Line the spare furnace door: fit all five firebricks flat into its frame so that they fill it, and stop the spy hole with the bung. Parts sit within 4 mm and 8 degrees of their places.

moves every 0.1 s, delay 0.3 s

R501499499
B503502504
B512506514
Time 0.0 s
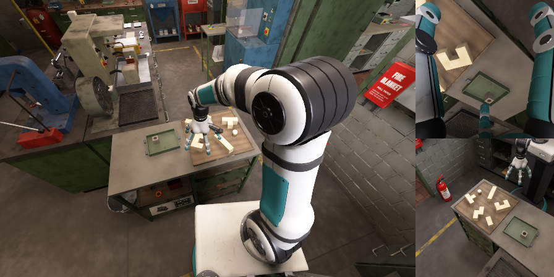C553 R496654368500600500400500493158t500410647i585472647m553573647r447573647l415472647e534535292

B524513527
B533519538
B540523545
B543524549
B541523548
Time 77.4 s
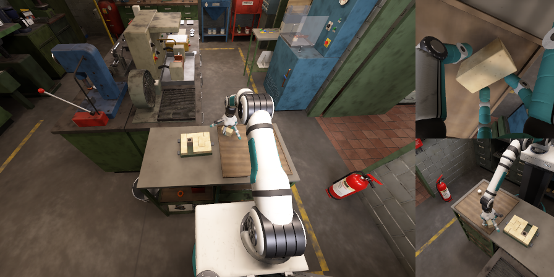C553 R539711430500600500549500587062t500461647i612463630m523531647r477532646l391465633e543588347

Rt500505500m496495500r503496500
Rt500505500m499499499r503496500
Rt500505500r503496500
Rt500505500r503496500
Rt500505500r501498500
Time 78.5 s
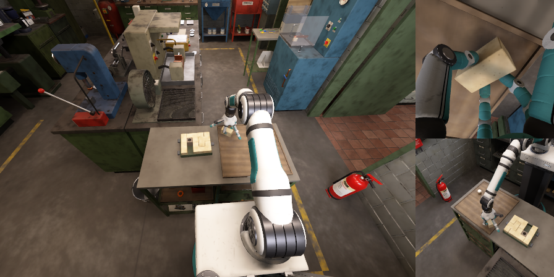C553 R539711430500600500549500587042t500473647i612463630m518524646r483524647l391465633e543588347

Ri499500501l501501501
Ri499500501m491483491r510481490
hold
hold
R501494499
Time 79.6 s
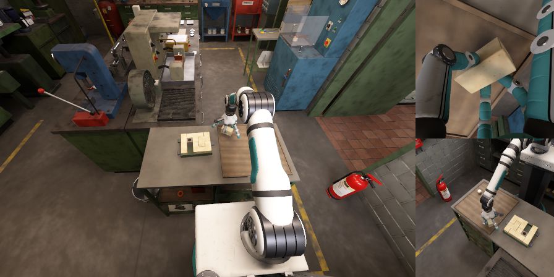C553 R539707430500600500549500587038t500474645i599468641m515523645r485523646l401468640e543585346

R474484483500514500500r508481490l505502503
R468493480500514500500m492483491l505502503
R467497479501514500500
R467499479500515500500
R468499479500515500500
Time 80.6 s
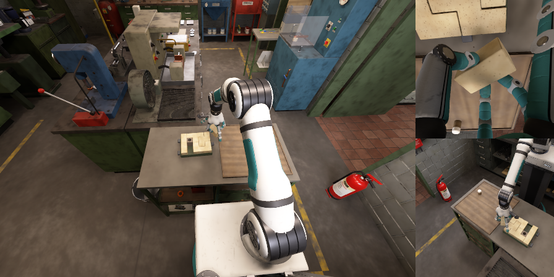C553 R514692415501600501582499558038t500474645i599468641m515523645r484523646l411471645e532568335

R468499478500514500500
R468499479500514500500
R467499479500515500500
R467499479500514500500
R469501479500512500500
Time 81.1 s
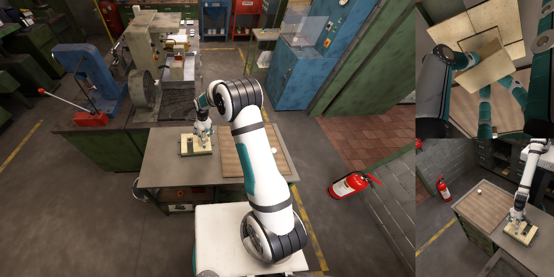C553 R495692404502600502594497533038t500474646i599468641m515523645r484522646l411471645e523564330

R475506483500508500500
R482511488
R491512494
R498509498m494481491r506480490
R501504499
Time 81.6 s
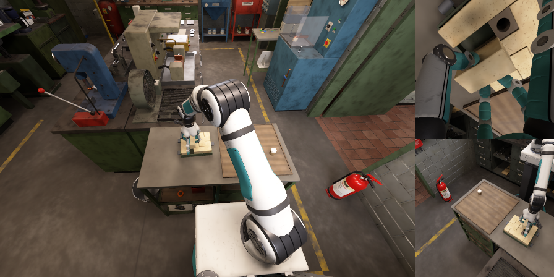C553 R478694394503600502599497511038t500474646i599468641m515523645r484522646l411471645e514564326

hold
hold
R501499499
R501501500500500502500
R500502501500499504500m495482492
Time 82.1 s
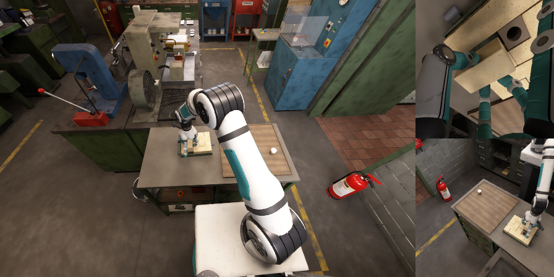C553 R476698392503600501599497511038t500474646i599468641m515523645r484522645l411471645e512566326

R501502500
R501502499
hold
hold
Rt499522488m496481492r506480491
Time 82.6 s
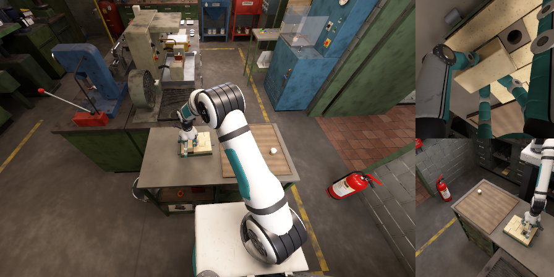C553 R475700393500600501599500512038t500474646i599468641m515523645r484522645l411471645e513567327

hold
hold
R502499499
R502500499
R502501499
R501502499
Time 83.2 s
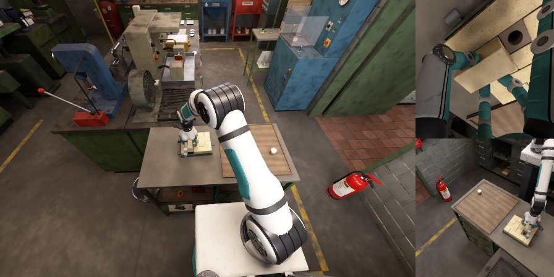C553 R475700393500600501599500512037t500473646i599468641m515522645r484522646l411471645e512567327

R501503499
R501504499
R501504499t499523487m497482492r504480491
R501504499
R501504499
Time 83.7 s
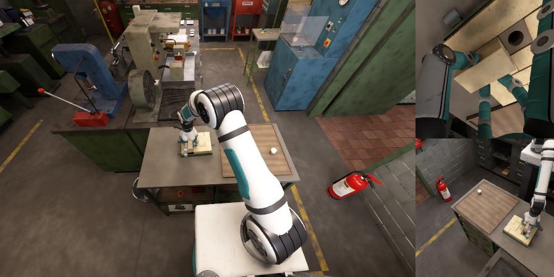C553 R476701393500600501599500512037t500473646i599468641m515522645r484522646l411471645e512568328

R501504499
R501504499
R501504499
R501504500
R501504500
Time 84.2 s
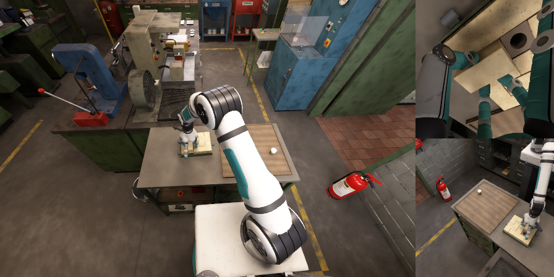C553 R476705393500600501599500512037t500473646i599468641m515522645r484521646l411471645e512570329

R501502499
R501500499
R501499499
hold
hold
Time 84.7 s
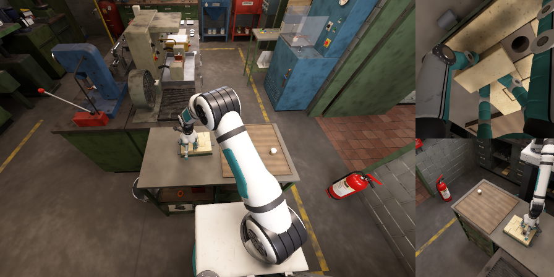C553 R476707393500600501599500512037t500473646i599468641m515522645r484521646l411471645e511571330

hold
Rt499523487m498482492r503480491
hold
Rt499515493i501500500m497491496r504489495
R501498499t500503499m500498499r500498499
Rt500499500m500501500r500501500
R501498499m501500500r499500500
Rt500500499i499500501m501500500r499500500
Rt500500499m501500500r499500500
Rt500497500i499500501m503503500r497503500
Rt500492500i506498495m505507500r495507500l489496494
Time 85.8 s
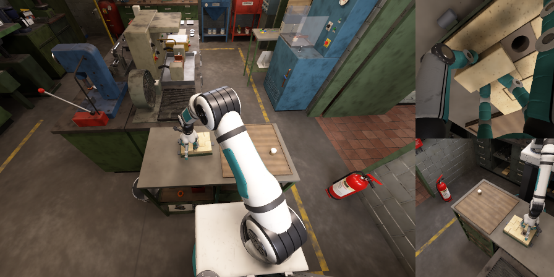C553 R476707393500600501599500512041t500471647i599468640m516524646r484523646l411471645e511571330

Ri506498495m505506501l487496492
Ri511497491l487496492
Rt500498501m502502501l489496492
Ri508498493l489496491
hold
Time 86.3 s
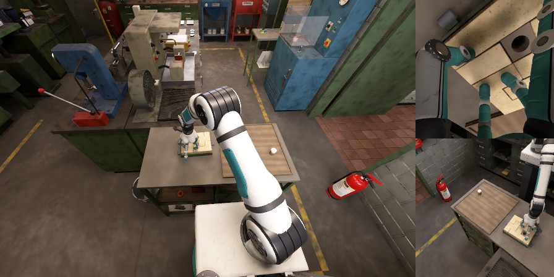C553 R476707393500600501599500512054t500464646i600467640m520529646r479528646l403469641e511571330

Ri503499497l495498495
hold
hold
R501493499
R501487499i505498496
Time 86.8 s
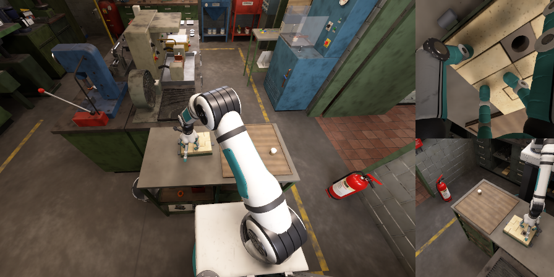C553 R476707393500600501599500512059t500462647i605466636m522530647r478530646l389464631e511571330

R501478499
R503471499i505498496
R514467498i504499496
R526469497i504499496
R536480497
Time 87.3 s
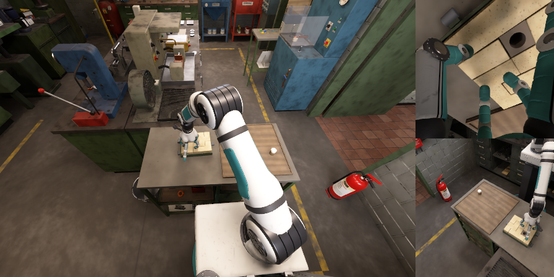C553 R476702393500600502599500512059t500462647i607465635m522530647r478530646l388463629e512568328

R543492498
R546498498
R546499498
R546500497
R547500497t500499500m501501500r499501501
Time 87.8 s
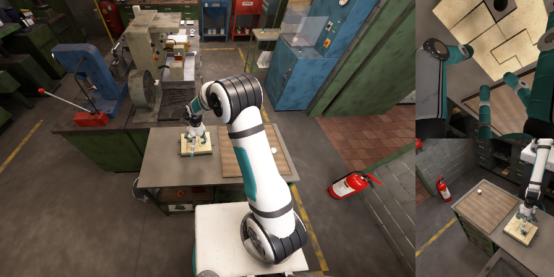C553 R490690392499600502599501512059t500462647i608465634m522530647r478530646l388463629e521558323

R547500497
R547500498
R547501498499500499500
R547501498t500499500m500501500r500501500
R547500498
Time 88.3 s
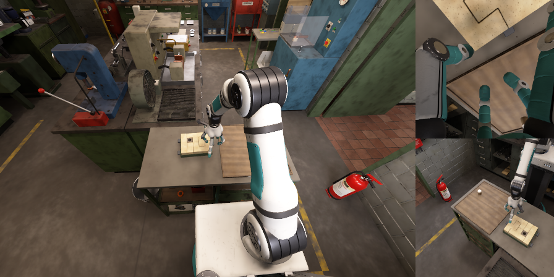C553 R514690391499600501599501512061t500462647i608465634m523531647r477531647l388463629e533553323

R547499497
R546500497
R546500498m501500500r499500500
R547500498t500499500m501501500r499501500
R547500497r499500500
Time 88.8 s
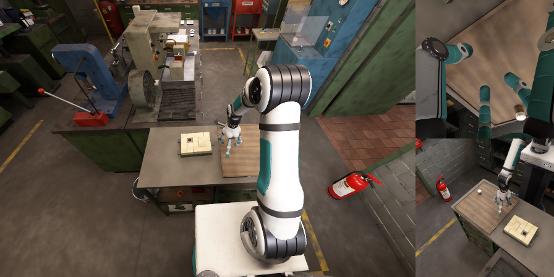C553 R539691390500600500599500512062t500461647i608465634m523532647r477532647l388463629e544552323

R547500497r499501500
R546500497
R546501497t500499500
R546501497
R547500497
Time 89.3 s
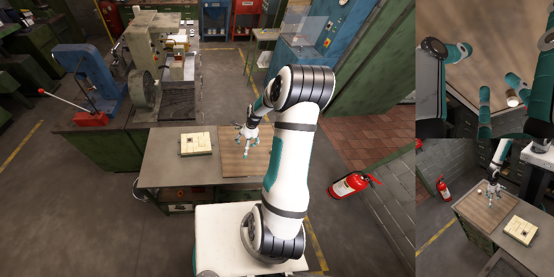C553 R564692389499600500599500512064t500460647i608465634m524533647r476532647l388463629e556552323

R546500498
R545501498t500499500m501501500r500501500
R544500498
R540500497
R534500497
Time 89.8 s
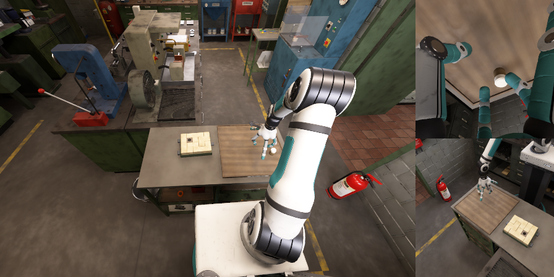C553 R589692388499600500599501512066t500459647i608465634m524533647r476533647l388463629e567555323

R525500497
R515500498499500500500
R507499498
hold
hold
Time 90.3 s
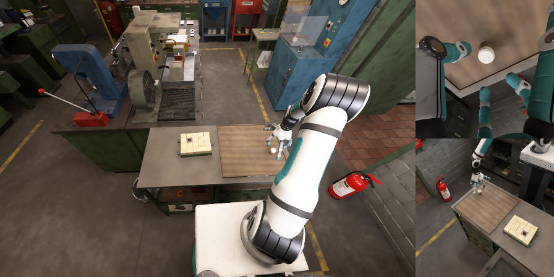C553 R608693388499600500599500512067t500458647i608465634m525534647r476534647l388463629e576558322

hold
hold
hold
R498499500
hold
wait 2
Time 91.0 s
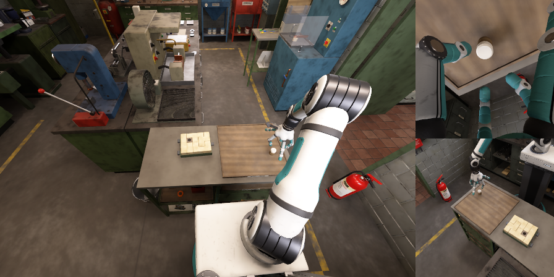C553 R610693387499600499599501512067t500458647i608465634m525534647r476534647l388463629e577559323

R500502499
R500505499t500501500m499499500r500499500
R500509499
R500512498501500499500t500502499i505498495r501499499
R500516498i504499496
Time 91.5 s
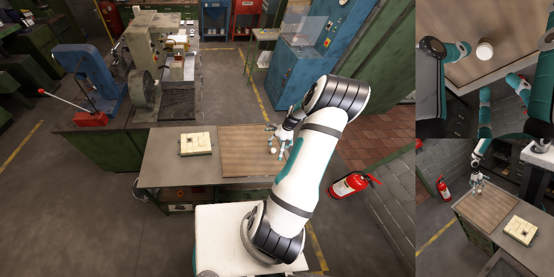C553 R610693388499600500599501512067t500458647i608465634m525534647r476534647l388463629e577559323

R500518498i505498496m499499500r501499500
R500519498t500501500i504499496
R500518498
R499517498t500502500i501500499m498497499r501498499
R499514499t500506498i497501503m496495498r503495498l504501503
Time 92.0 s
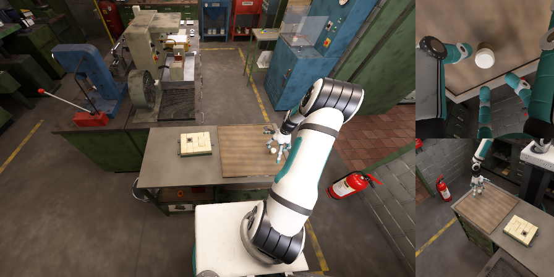C553 R610702387500600500599500512064t500460646i610464632m523532647r477533647l388463629e579563326

R499510499t500501500i501500499m499499500r501499500l499500500
R500506499i501499499
Ri502499498m502502501
hold
hold
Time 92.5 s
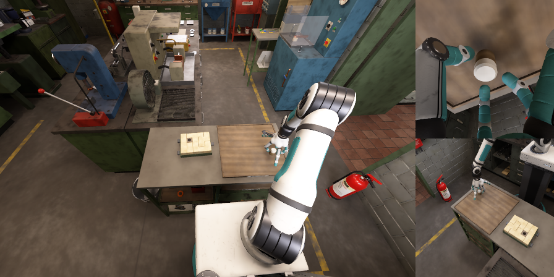C553 R610710387500600500599500512057t500464646i611464631m521529646r478530646l388463630e580568329

Rt500503500m498497500r502497500
R500500499t500504500m497496500r503496500
Rt500504500m497496500r503496500
Rt500504500m497496500r502496500
Rt500503499i499500501m498497499r502497499l501500501
Rt500500501i501500500m499499500r501499500
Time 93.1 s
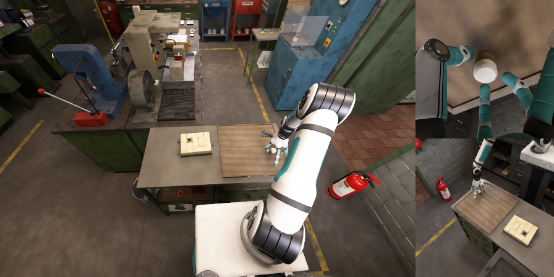C553 R610711387500600500599500512053t500466646i613463629m520528647r480528647l387463629e581568329

Rt500501500m499498500r501498500
Rt500507498i498501502m496495498r504495498l502501502
Rt500502500i499500500m499498500r501498500l500500499
Rt500503501m498497501r502497501l499500499
Rt500502501i502499498
Rt500504500m497497500r503497500
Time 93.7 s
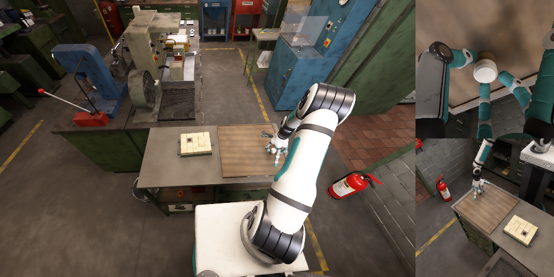C553 R610711387500600500599500512040t500472645i611464631m516522646r484523646l388464630e581569329

Rt500505500m496495500r503495500
Rr503495500
Rt500504500m497495500r503496500
Rt500503498m498496498r502497498l501500501
R499500499t500510495i499500501m494492495r506493495l505501504
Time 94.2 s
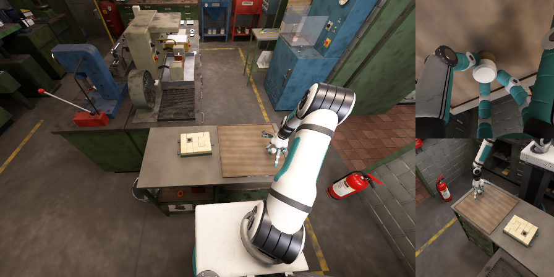C553 R610711387500600500599500512032t500476647i611464631m514519647r486519647l387463629e581569329

Rt500516491i496501504m491488491r509488492l506502505
Rt500517491i493502506m490487491r509488492l506502505
Ri493503506l506502505
Ri494502505l506502505
Ri495502504l506502505
Rm491487492l506502504
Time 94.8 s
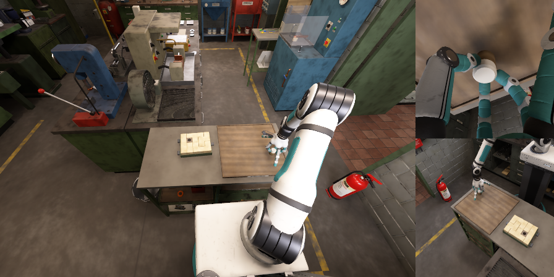C553 R610711387500600500599500512028t500478646i609464633m513518647r487518646l392465633e581569330

Rl506502504
hold
R499498499i499500501l505502503
R500496499
R500495499
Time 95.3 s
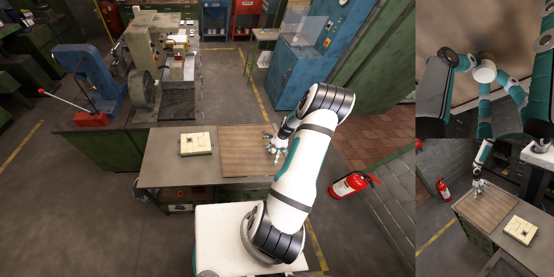C553 R610711387500600500599500512028t500478646i601467639m513518646r487517646l401468640e581569330

R500494499l503501502
R500493499
R500493499
R500493499
R500493499l499500499
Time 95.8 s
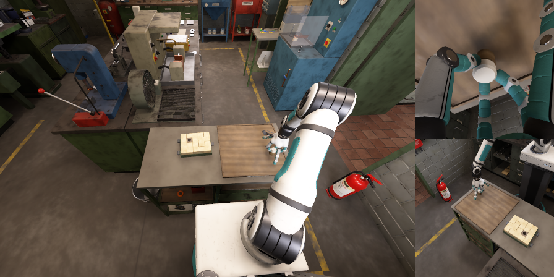C553 R610710387500600500599500512028t500478646i600467640m513518646r487517646l406469643e580568329

R499493499
R499493499
R500493499l502500501
R500493499
R500493499
